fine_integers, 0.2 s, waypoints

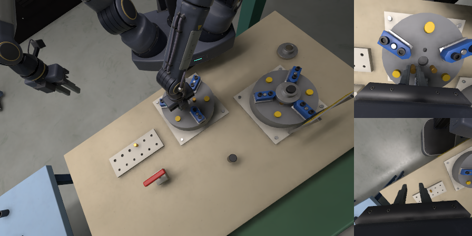R 300 -419 292, 0 1 -100, 1 100 1, 32. L 369 -42 105, 0 1 -100, -43 90 1, 15. Base. Camera 638 22 763, -31 -14 -94, 13 97 -19
30037,-41921,29199,157,31412,122,3152,36902,-4233,10537,6858,-30644,-98,1468,0,0,0

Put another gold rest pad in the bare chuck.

30033,-41916,29201,158,31413,115,3152,36895,-4319,9978,6860,-30648,-81,0,4,7,1
